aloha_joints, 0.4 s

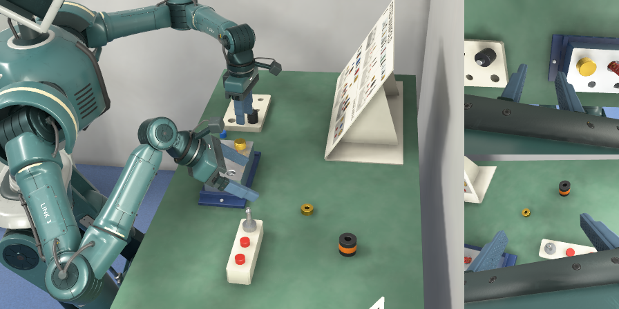R joints 26 54 -13 136 -138 86 39, 467 -265 1035, 76 9 -64, 11 -99 0, 110. L joints 87 26 -83 92 -92 95 41, 478 85 967, -1 -1 -100, -42 -91 1, 43. Torso joints 387. Base. Camera 460 -1263 1799, -1 82 -58, 100 -4 -8
[1.510, 0.461, -1.447, 1.606, -1.614, 1.667, 0.711, 0.39, 0.452, 0.946, -0.233, 2.381, -2.402, 1.505, 0.677, 1.00, 0.387, 0.000, 0.000, 0.000]

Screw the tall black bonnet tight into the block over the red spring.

[1.496, 0.543, -1.442, 1.621, -1.625, 1.661, 0.937, 0.39, 0.453, 0.946, -0.234, 2.380, -2.402, 1.505, 0.677, 1.00, 0.387, 0.000, 0.000, 0.000]
